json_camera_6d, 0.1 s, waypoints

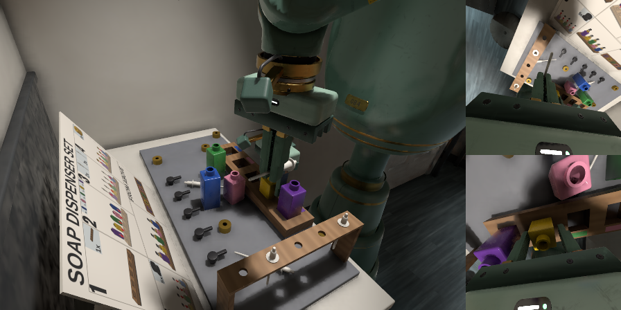R 98 73 667, -4 84 54, -49 -49 72, 56. L 55 21 364, -4 84 54, -75 -38 54, 3. Base. Camera 493, 4 -84 -54
{"right": {"position": [0.098, 0.073, 0.667], "rotation": [-0.873, 0.230, -0.430, -0.486, -0.489, 0.724], "gripper": 0.056}, "left": {"position": [0.055, 0.021, 0.364], "rotation": [-0.660, 0.380, -0.648, -0.751, -0.381, 0.540], "gripper": 0.003}, "base": [0.000, 0.000, 0.000]}

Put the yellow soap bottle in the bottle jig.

{"right": {"position": [0.098, 0.068, 0.664], "rotation": [-0.877, 0.227, -0.423, -0.479, -0.496, 0.724], "gripper": 0.056}, "left": {"position": [0.054, 0.020, 0.363], "rotation": [-0.660, 0.380, -0.648, -0.751, -0.381, 0.540], "gripper": 0.000}, "base": [0.000, 0.000, -0.001]}
